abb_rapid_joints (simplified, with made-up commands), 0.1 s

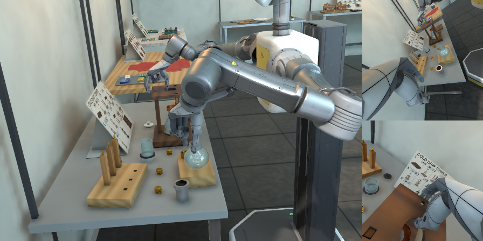R joints 47 70 -40 138 53 -89 71, 563 -260 257, -1 1 -100, 100 0 -1, 58, tips 13 14 134, 26 88 136, 7 88 135, -11 47 60. L joints -7 86 31 108 121 -87 -42, 443 519 315, 0 0 -100, -45 89 0, 20, tips 14 -25 134, 16 -77 135, 7 -47 80, -11 -44 71. Torso joints 655. Base. Camera 456 1425 727, 1 -94 -35, -100 2 -7
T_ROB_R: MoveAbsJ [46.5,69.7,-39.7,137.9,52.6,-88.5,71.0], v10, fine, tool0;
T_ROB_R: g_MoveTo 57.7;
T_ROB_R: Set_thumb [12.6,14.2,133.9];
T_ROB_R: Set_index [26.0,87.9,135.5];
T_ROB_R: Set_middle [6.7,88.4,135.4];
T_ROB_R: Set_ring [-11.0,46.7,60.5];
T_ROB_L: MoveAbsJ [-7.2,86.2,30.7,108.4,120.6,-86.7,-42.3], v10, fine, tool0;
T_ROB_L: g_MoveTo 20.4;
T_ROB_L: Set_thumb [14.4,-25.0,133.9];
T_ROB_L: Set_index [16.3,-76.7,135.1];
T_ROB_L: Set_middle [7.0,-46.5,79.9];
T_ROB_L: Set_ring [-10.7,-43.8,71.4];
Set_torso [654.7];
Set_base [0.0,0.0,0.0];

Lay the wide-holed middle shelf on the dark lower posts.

T_ROB_R: MoveAbsJ [46.6,69.8,-39.5,137.8,52.9,-88.5,70.9], v10, fine, tool0;
T_ROB_R: g_MoveTo 43.3;
T_ROB_R: Set_thumb [12.6,51.2,124.9];
T_ROB_R: Set_index [24.4,70.0,133.3];
T_ROB_R: Set_middle [6.1,69.1,131.0];
T_ROB_R: Set_ring [-11.0,46.8,60.5];
T_ROB_L: g_MoveTo 20.3;
T_ROB_L: Set_thumb [14.2,-24.6,133.9];
T_ROB_L: Set_index [16.1,-76.3,135.1];
T_ROB_L: Set_middle [6.9,-46.6,80.1];
T_ROB_L: Set_ring [-10.7,-43.8,71.5];
Set_base [0.1,0.0,0.0];
